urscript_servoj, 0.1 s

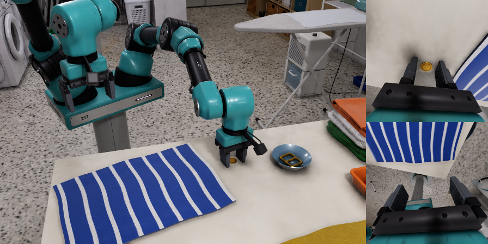R joints -9 28 84 -21 72 17, 649 -281 1126, 0 0 -100, 0 -100 0, 94. L joints -17 72 42 -20 73 12, 826 46 892, 0 0 -100, -20 -98 0, 42. Camera 1377 -511 1513, -69 48 -54, 58 81 -2
servoj([-0.1654, 0.4962, 1.4662, -0.3629, 1.2567, 0.2920]) # right
rq_move(0) # right
servoj([-0.2984, 1.2649, 0.7252, -0.3529, 1.2767, 0.2166]) # left
rq_move(142) # left

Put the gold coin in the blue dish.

servoj([-0.2973, 1.2658, 0.7284, -0.3535, 1.2743, 0.2172]) # left
